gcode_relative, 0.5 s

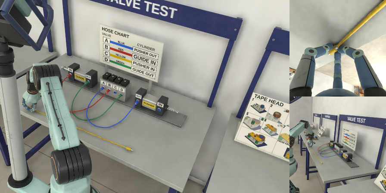R 311 614 17, -4 29 -96, -98 -22 -2, 10, tips 0 -23 149, 7 4 146, -7 4 145. Base. Camera -432 -418 1032, 74 31 -60, 46 -88 11

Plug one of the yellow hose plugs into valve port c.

G91 G1 X0.0 Y0.0 Z0.0 A0.0 B0.0 C0.0 S0.0
M100 (thumb) 0.0 21.5 -8.2
M100 (index) -7.7 -7.9 -6.9
M100 (middle) 0.4 0.1 0.0
